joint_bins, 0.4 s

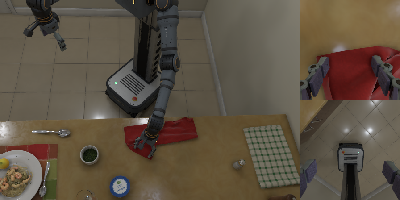R joints 106 -23 11 7 -115 25, 606 26 406, 0 0 -100, 0 -100 0, 106. L joints 37 39 46 37 -69 -19, 603 576 17, 37 6 -93, 14 -99 -1, 75. Torso joints 808. Camera 918 759 1295, -39 -24 -89, -66 75 8

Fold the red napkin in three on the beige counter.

128 128 128 128 128 128 255 135 128 116 127 132 121 215 128
